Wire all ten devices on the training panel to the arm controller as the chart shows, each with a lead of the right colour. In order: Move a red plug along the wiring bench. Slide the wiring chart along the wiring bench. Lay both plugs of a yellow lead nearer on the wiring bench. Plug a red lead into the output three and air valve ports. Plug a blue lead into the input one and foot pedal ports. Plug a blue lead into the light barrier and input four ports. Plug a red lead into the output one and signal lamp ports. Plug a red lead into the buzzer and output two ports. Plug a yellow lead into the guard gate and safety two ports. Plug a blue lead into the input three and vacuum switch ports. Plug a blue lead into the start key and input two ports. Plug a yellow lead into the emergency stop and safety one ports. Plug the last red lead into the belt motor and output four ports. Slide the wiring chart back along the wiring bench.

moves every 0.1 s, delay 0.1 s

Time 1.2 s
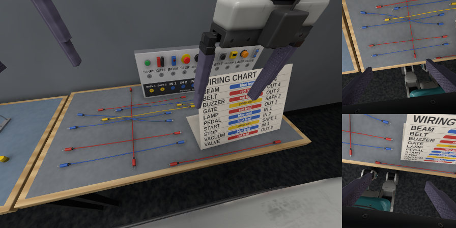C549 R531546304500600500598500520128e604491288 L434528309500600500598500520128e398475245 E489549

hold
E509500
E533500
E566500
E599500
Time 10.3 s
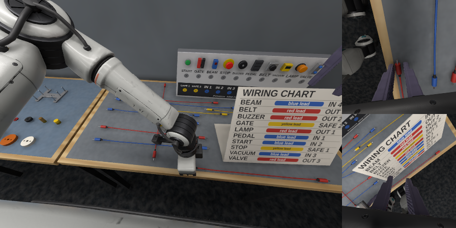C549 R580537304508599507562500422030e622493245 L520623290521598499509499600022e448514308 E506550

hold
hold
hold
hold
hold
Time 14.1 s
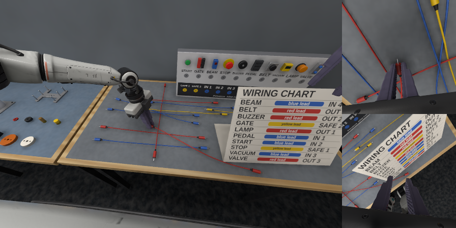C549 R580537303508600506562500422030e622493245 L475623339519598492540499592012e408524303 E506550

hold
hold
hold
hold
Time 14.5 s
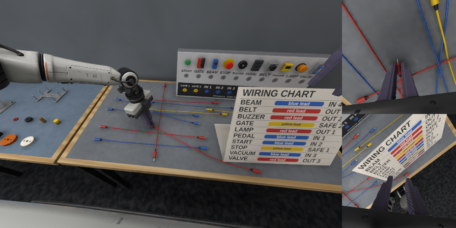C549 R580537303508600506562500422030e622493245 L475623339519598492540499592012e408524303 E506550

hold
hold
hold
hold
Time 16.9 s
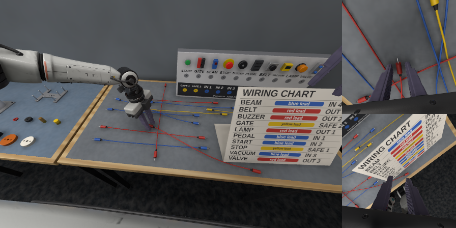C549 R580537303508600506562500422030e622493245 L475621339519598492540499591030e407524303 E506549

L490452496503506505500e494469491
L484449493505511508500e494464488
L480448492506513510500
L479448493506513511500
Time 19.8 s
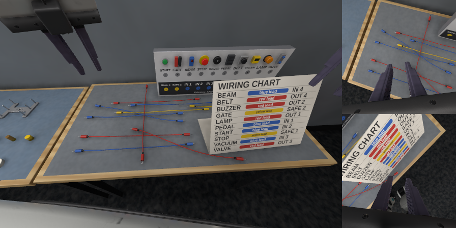C549 R581537303507600506562500422030e622494247 L445540328481592534588500548030e390486270 E506550

B500500435
B500500431
L501500501 B500500427
B500500424
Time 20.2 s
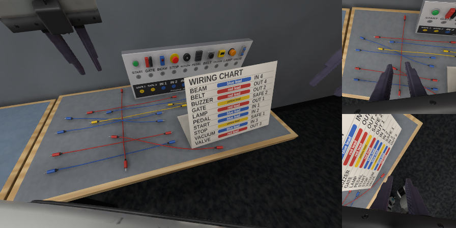C549 R581537303507600507562501422030e621494248 L445540328481592534588500548030e389486269 E506550

L500500500501501500500 B500500421
B500500419
R501500499 L500500499500500500500 B500500417
B500500417
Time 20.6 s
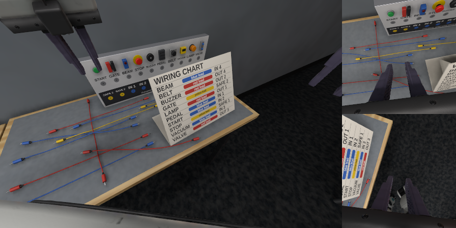C549 R581537303507600507562501422030e621494249 L445540328482592534588500547030e389486269 E506550

B500500417
B500500418
R499500500 L500499500 B500500420
B500500422
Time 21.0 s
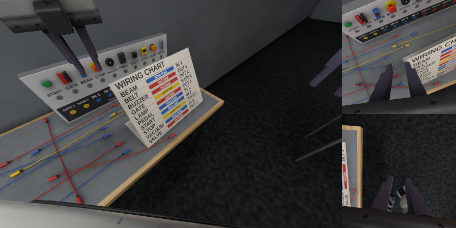C549 R581537303507600507562501422030e621494248 L445540328481592534588500548030e389486269 E506550

L500500500 B500500425
B500500428
B500500432
B500500437
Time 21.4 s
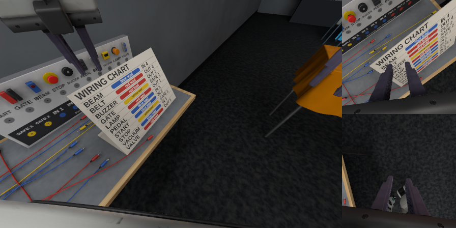C549 R581537303507600507562501422030e621494248 L445540328481592534588500548030e389486270 E506550

B500500443
B500500449
L499500500 B500500455
B500500461
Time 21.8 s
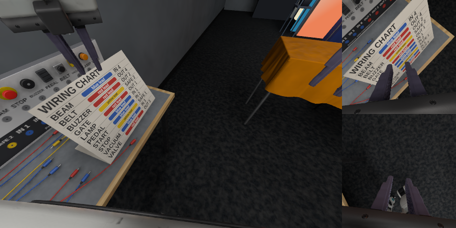C549 R581537303507600507562501422030e622494247 L445540328481592534588500548030e390486271 E506550

R499500501 B500500468
B500500475
L499500500 B500500483
L499500499 B500500491
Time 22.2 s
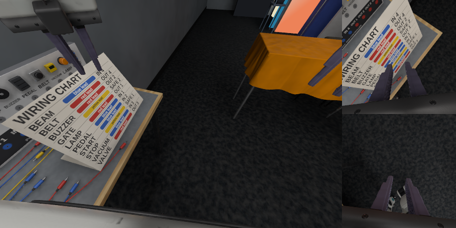C549 R581537303507600507562501422030e622494246 L445540328481592534588500548030e390486272 E506549

B503500497
B514500500
B529500501
B543500500
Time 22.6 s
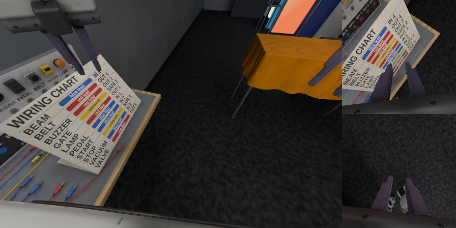C549 R581536303508599507562501422030e622494244 L445540328482592535588500548030e390487272 E506549

R500502504 L500502504 B552500500
B555500500
B551500500
B542500499
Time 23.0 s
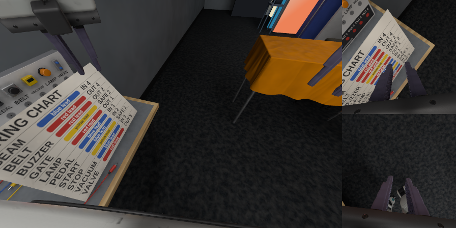C549 R580537303507600506562500422030e622493242 L445540328482592534588500548030e390486269 E506550

B528500500
B512500500
B502500504
B500500511
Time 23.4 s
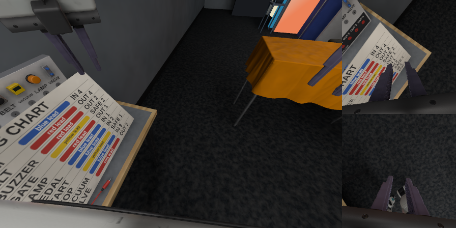C549 R580537303507600506562500422030e622493245 L445540328481592534588500548030e390486272 E506550

B502500521
B505500530
R499500502 L499501501 B507500538
B508500546
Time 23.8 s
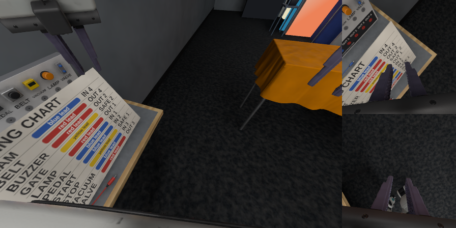C549 R580537304507600506562500422030e622493243 L445540328482592534588500548030e391486273 E506550

B509501553
L499500500 B511501559
L499500500500499500500 B512500565
B512500571
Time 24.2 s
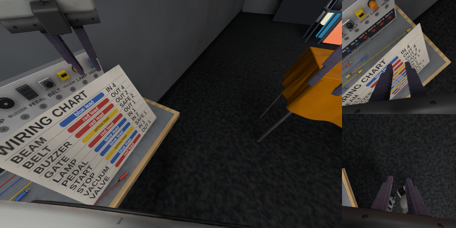C549 R580537304508600506562500422030e622493245 L445540328482592534588500548030e390487272 E506549

R500500500 B512501575
L499500499 B512501577
B513501580
B514501581
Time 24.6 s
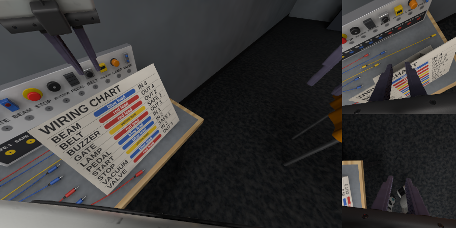C549 R580537304508600506562500422030e623493241 L444540328481592534588500548030e392487275 E506550

B514501581
B513501580
B512501579
B512501576
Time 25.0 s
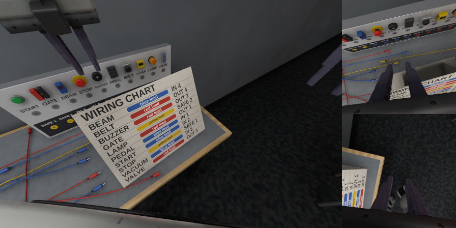C549 R580537304508600506562500422030e622493241 L444540328481592534588500548030e392487274 E506550

B512501572
B512501567
B510501562
B509500556
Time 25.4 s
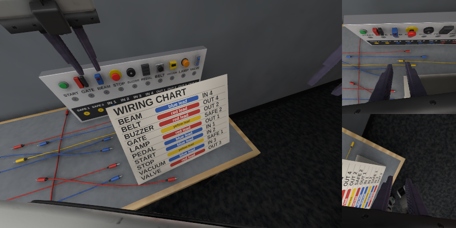C549 R580537304508600506562500422030e622493245 L444540328481592534588500548030e390487272 E506550

B508500549
L501499500 B507500541
L501500501 B505500532
R500500499 B504500524
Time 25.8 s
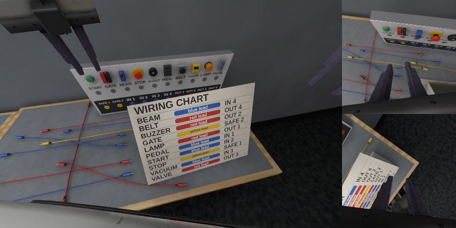C549 R580537304508600506562500422030e622493244 L445540328481592534588500548030e391487273 E506550

B503500516
R501500499 L501500500
L501500500500501500500
hold
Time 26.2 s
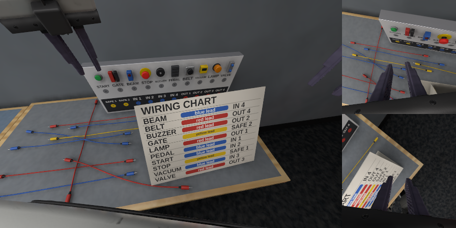C549 R580537303508600506562500422030e622493245 L445540328481592534588500548030e390486272 E506550

hold
hold
hold
hold
R490504504498503501500
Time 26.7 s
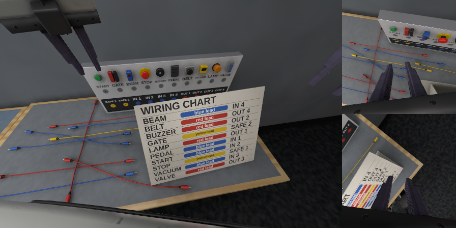C549 R580537303507600506562500422030e622493245 L445540328482592534588500548030e390487272 E506550

R478507508495506501500
R467511512492508502500
R460513515491510503500
R457514516491511503500e469490534
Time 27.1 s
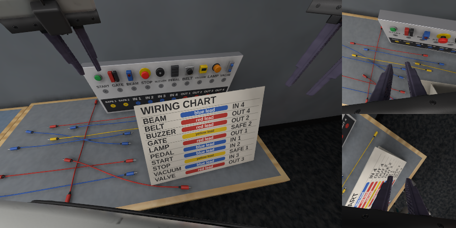C549 R570540307505600497555495416030e616490253 L445540328482592534588500548030e390487272 E506550

R457514516491512503500e467493533
R456514516491512504500e467499533
R457515517491511504500e466503533
R457514517491511504500
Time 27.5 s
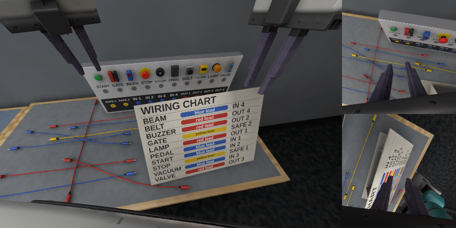C549 R551546314499598482539484410030e602488268 L445540328482592534588500548030e390487272 E506549

R457513516491511503500
R459513515491511503500
R463512514492510503500
R473508510495507503500
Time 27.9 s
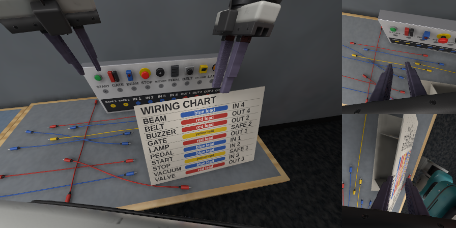C549 R533552321491594468525471408030e586492282 L445540328482592534588500548030e390487272 E506549

R484505506498504502500
R493502503
R498500501
R500500500500500500500
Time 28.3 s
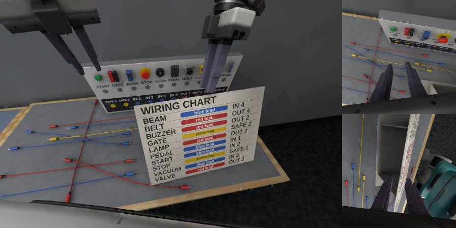C549 R526554324487593466521468407030e579496287 L445540328482592534588500548030e390487272 E506549

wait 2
R500505497495500499500
R499510493490500498500
R498514492488500498500
R499515491489500498500e486512510
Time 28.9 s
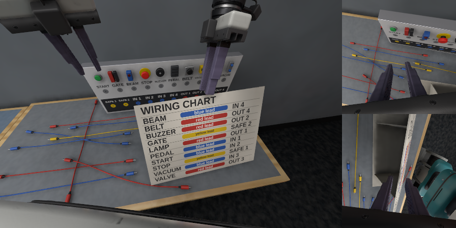C549 R526556322489590459520461410030e576499289 L445540328482592534588500548030e390487272 E506549

R499516490492500498500
R498516490
R498516490
R499515491500500500500
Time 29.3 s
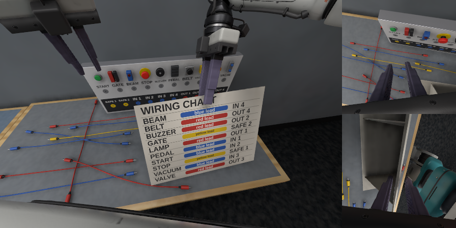C549 R525563318491585448519450415030e574503291 L445540328482592534588500548030e390487272 E506549

R500509495
hold
hold
R499499499500500500470
hold
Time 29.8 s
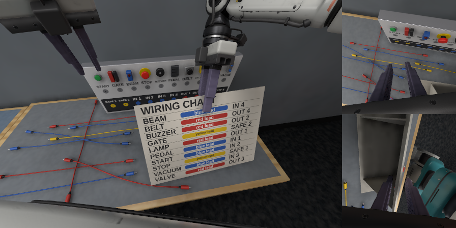C549 R525567316491585448519450415030e576504291 L445540328482592534588500548030e390487272 E506550

R500500500
hold
hold
hold
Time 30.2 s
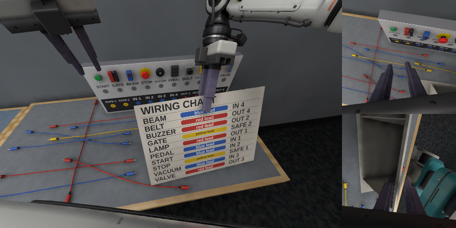C549 R525567316491585448519450415013e576504291 L445540328482592534588500548030e390487272 E506549

hold
hold
hold
R500493500
R500486500
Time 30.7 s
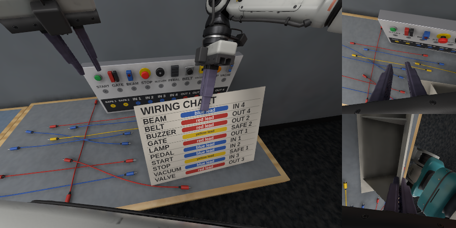C549 R525567316491585448519450415003e576504291 L445540328482592534588500548030e390487272 E506549

R499482499
R499483499
R500489500
hold
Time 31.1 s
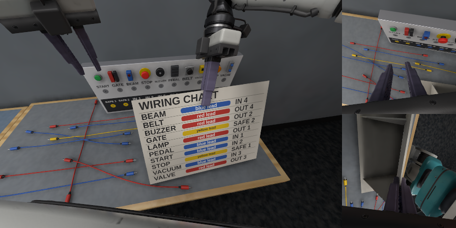C549 R525561316491585448519451415003e576501290 L445540328482592534588500548030e390487272 E506549

R500500500499500500500
hold
R502500500499501500500
R510499499499505499500
